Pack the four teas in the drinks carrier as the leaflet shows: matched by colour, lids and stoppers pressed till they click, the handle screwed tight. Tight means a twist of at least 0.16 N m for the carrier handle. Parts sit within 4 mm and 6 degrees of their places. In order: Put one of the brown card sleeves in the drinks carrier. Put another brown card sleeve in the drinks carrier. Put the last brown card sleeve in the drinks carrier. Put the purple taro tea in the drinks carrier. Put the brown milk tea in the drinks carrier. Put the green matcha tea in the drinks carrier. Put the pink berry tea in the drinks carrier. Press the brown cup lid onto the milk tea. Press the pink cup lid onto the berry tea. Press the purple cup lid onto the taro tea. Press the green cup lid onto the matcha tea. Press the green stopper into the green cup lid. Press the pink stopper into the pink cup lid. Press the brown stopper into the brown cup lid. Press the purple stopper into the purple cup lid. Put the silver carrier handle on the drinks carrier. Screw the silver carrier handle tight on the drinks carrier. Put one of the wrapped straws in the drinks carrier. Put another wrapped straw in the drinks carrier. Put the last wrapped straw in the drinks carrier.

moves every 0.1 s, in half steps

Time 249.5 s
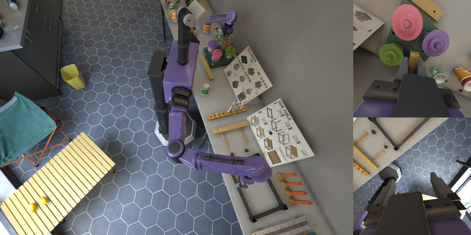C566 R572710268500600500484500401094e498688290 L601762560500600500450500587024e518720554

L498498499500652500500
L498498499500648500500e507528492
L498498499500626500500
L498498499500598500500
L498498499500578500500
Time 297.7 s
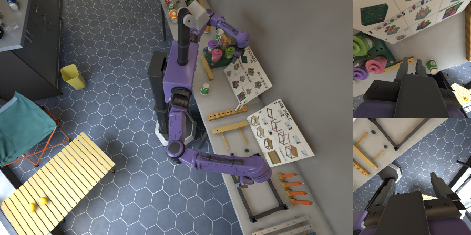C566 R571710268500600500484500401094e498688290 L609752484500600500468500405023e552701548

L520512350498472499500e613494424
L520512350498470499500e611496412
L520512350498470499500e603492405
L520512350498470499500e598492395
L520512350498472499500e589492390
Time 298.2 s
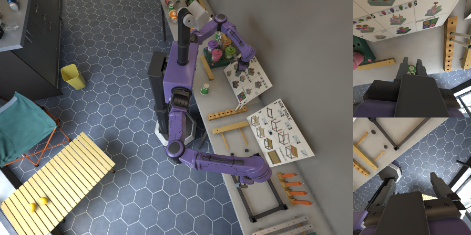C566 R571710268500600500484500401094e498689290 L613754454500600501487501401023e573700531

L520510350498472499500e580490382
L520512350498472499500e571490373
L520512350498470499500e561492367
L521510351498470499500e550498365
L520510352498472499500e539496361
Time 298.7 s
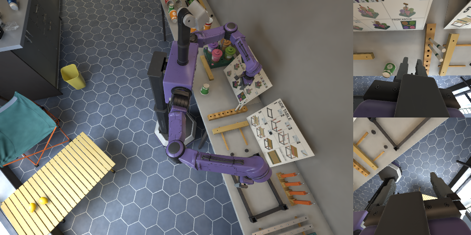C566 R571710268500600500484500401094e498689290 L617756425499600501507501400023e588698506

L519512359498472499500e528500364
L515510377498478499500e516504384
L513508406498482499500
L508506442
hold
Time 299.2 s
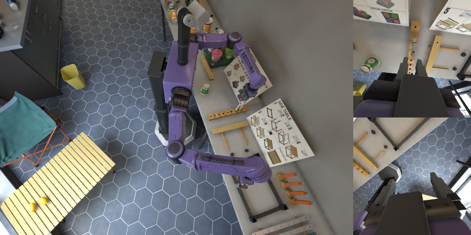C566 R571710267500600500484500401094e498688290 L619758404499600501520501402023e591698484

L503502490
hold
hold
hold
L498516499
